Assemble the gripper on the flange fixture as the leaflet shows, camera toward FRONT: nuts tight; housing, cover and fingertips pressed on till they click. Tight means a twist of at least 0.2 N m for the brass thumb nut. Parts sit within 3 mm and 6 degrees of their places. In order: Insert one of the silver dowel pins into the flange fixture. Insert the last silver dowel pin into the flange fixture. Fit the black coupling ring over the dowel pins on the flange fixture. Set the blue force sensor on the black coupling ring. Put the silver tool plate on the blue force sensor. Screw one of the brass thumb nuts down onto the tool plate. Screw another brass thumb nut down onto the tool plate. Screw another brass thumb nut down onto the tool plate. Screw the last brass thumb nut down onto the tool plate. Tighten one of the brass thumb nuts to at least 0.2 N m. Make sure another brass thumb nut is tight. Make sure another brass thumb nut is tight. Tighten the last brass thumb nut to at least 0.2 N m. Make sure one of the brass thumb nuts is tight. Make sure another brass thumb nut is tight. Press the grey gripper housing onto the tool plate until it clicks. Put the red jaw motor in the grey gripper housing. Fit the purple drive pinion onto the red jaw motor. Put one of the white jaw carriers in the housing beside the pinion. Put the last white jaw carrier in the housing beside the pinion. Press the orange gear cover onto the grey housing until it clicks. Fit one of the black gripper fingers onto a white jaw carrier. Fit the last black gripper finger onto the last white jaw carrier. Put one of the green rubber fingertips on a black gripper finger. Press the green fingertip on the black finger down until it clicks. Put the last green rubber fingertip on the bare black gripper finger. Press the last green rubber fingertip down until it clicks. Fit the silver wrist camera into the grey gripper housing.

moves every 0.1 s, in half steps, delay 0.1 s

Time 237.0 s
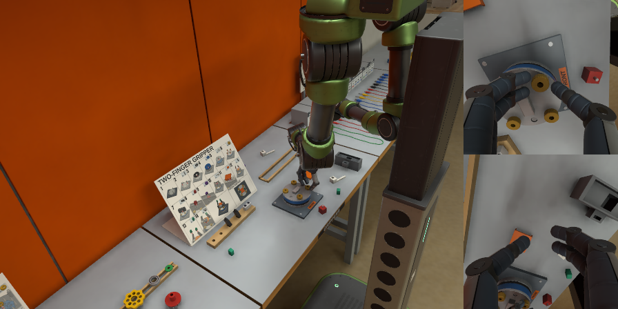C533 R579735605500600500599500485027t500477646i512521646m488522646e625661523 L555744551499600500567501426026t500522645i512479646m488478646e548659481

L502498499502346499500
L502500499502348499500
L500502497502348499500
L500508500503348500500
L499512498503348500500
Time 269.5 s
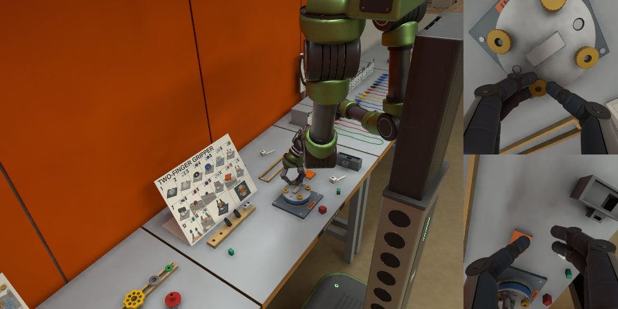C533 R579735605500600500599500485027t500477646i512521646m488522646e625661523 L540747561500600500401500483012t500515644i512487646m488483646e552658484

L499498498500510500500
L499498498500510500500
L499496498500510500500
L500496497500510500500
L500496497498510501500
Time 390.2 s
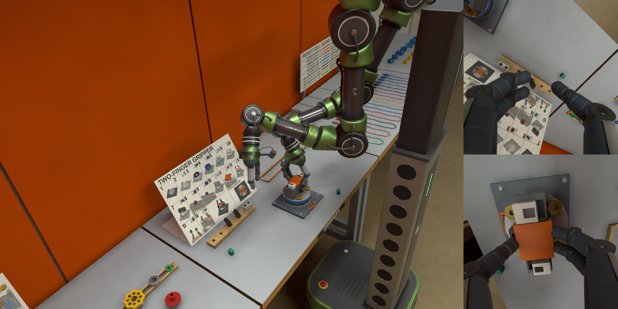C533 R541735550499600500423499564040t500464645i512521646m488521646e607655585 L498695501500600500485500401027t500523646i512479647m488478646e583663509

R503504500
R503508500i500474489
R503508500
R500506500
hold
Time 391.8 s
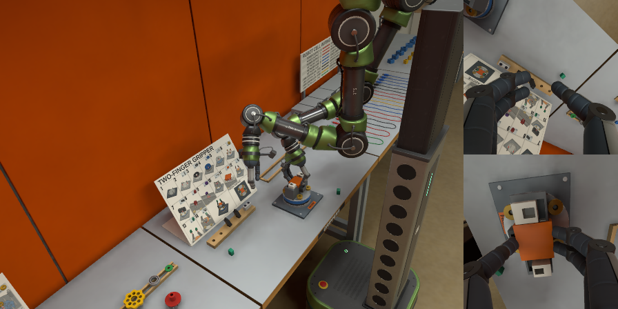C533 R541736550499600500423499564040t500464645i512521646m488521646e607655585 L497695501500600500485500401027t500523646i512479647m488478646e583663509

R502500499t500532490i500475490 L501500502500498500500t500501500i500499500m500499500
R502502499t500516497i500488496m500488496 L493510508500492503500t500503500i500497500m500498500
R500500500t500499500i500500501m500500501 L481526515501482504500
R500486500t500498500i500501500m500502500 L460552529501464507500i500498500
R502472503t500497500i500503500m500503500 L440576543503448510500
R516464518t500497500i500504500m500504500 L424598555506436513500
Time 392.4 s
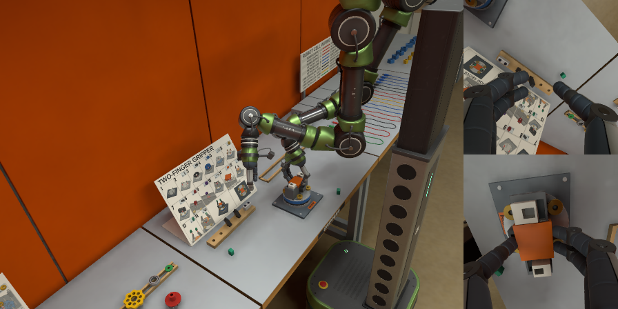C533 R541735550499600500423499564045t500461645i512523647m488523647e608655585 L494700504498600501497501400032t500525646i512476647m488477646e577663509

R534466540500498503500t500496500i500509500m500509500 L417612563508428517500
R561478577499496508500t500499500i500511500m500510500 L423620566511422514500
R580490608500494516500t500502501 L433620566513420510500
R592498632501494520500t500505501m500505500 L450610560512424506500
R596504644503494523500t500505500 L467596549511432501500
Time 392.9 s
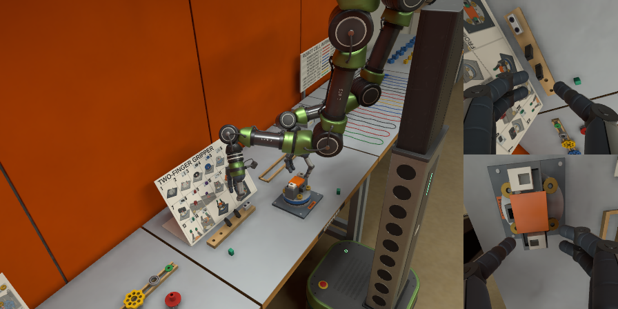C533 R549730562494600499422496562057t500460645i512533647m488533647e626661593 L477723517488599503545508411032t500526646i512476647m488476646e559661513

R594508648506492523500 L486578534506444495500
R594510650509490521500t500502500 L500562523503454490500
R591510650512486518500 L513548513500466487500
R591510650515484516500 L518534506498476488500
R594512648519480511500 L517520502
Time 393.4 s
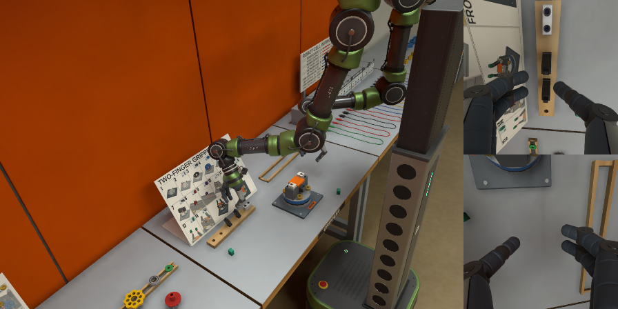C533 R566732592479598501420482557054t500464645i512535647m488535647e652663595 L475738523492600502574507433032t500526646i512476647m488476646e548659516

R600510645521480507500 L511510501499494496500
R606510640521478501500
R612508635521476494500
R619508628518476488500 L502498499
R627506621515478483500
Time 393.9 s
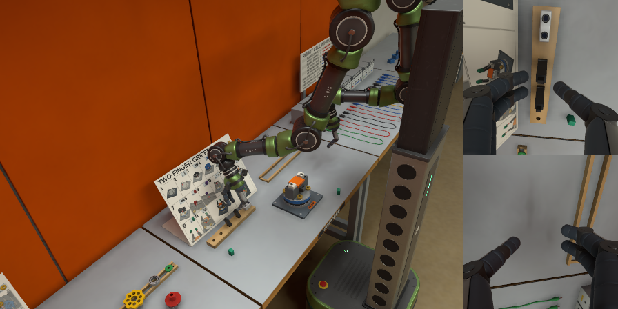C533 R586733621475596509413473541054t500464646i512535647m488535647e663661587 L477740523495600501576505436032t500526646i512476647m488476646e547658516

R635504612511480478500
R642502605506482475500
R647500595499484473500
R652500589493488472500
R654500585489492473500
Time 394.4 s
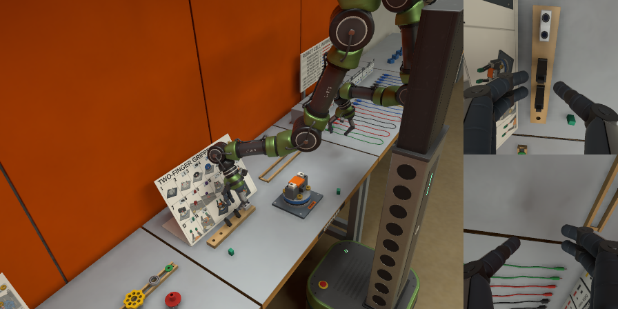C533 R612734642486599510405484528054t500464646i512535647m488535647e659660578 L477740523495600501576505436032t500526646i512476647m488476646e547658516

R653502583486494476500
R641502582486496483500
R622504580490494487500
R595504568494494492500
R567504552
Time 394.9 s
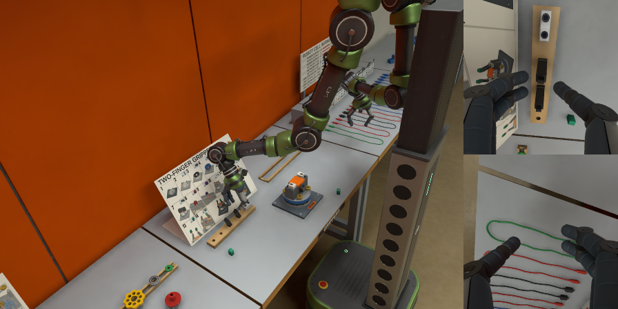C533 R640734658497600501403497525054t500464646i512535647m488535647e648662582 L477740523495600501576505436032t500526646i512476647m488476646e547658516

R539502533
hold
R508500507
hold
hold
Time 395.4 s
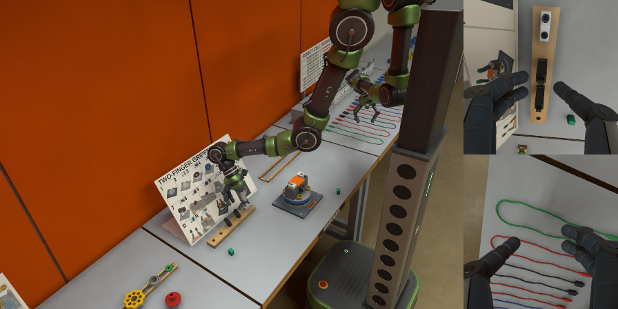C533 R646735664499600500403499524054t500464646i512535647m488535647e646662585 L477740523495600501576505436032t500526646i512476647m488476646e547658516

hold
L501506502502498496500
L501516502505496491500
L501530502507496489500
L501542502507498489500
L500548500504500492500
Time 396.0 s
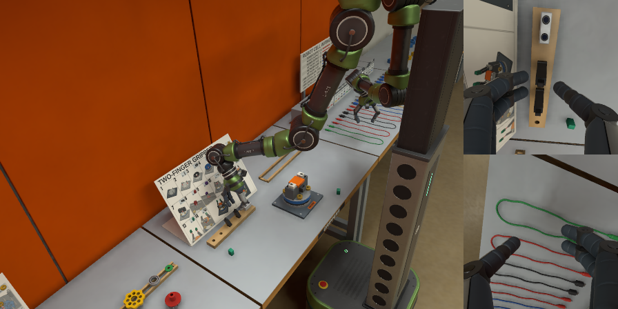C533 R646735664500600500403499524054t500464646i512535647m488535647e646662585 L477743524499600504578503437032t500526646i512476647m488476646e542657516

L502550499502500493500
L502544499503500495500
L503534500
L503522500
hold
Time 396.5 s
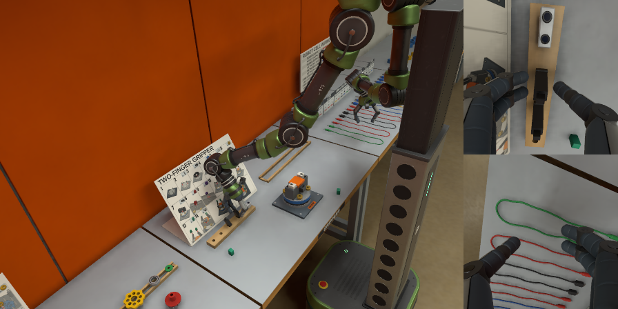C533 R646735664500600500403499524054t500464646i512535647m488535647e646662585 L477752524503600506578501437032t500526646i512476647m488476646e535653517

hold
L502498499500500500500
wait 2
Lt500494500i500505500m500504500
hold
Li500505500m500504500
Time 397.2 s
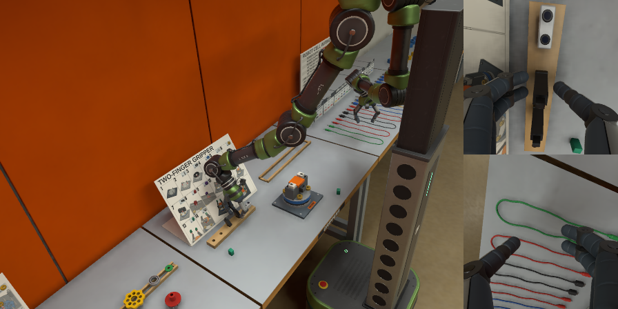C533 R646735664500600500403499524054t500464646i512535647m488535647e646662585 L477753524504600506578501437028t500523646i512478647m488478646e534653517

Lt500494500i500505500m500504500
Lt500494500i500505500m500504500
Li500505500m500504500
Lt500494500i500505500m500504500
Lt500499500i500501500m500504500
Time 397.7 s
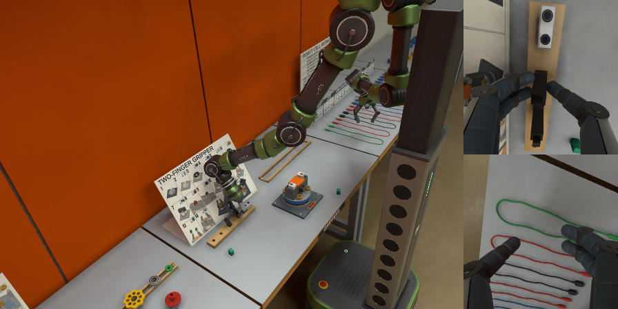C533 R646735664500600500403499524054t500464646i512535647m488535647e646662585 L477753524504600506578501437014t500515646i512484647m488483646e534653517

Lm500504500
Lt500496499i500503499m500501500
Lt500492497i500505498m500502499
hold
Lt500494498
